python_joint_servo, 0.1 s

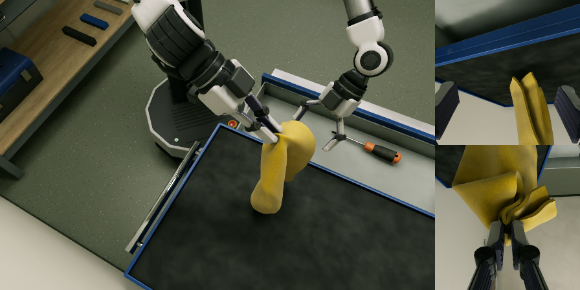R joints 123 -14 33 40 -50 -44, 821 28 1267, 54 53 -66, -70 72 0, 7. L joints 119 6 62 43 -55 -102, 740 183 1046, 20 -58 -79, 95 32 1, 96. Torso joints 700. Camera 1087 -117 1766, -47 9 -88, 28 96 -5
right.servo_j([2.151, -0.247, 0.568, 0.689, -0.874, -0.774])
right.gripper.move(0.007)
left.servo_j([2.076, 0.111, 1.078, 0.747, -0.965, -1.783])
left.gripper.move(0.096)
torso.move(0.700)

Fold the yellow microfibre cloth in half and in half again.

right.servo_j([2.140, -0.250, 0.571, 0.711, -0.845, -0.786])
left.servo_j([2.077, 0.111, 1.080, 0.748, -0.964, -1.784])
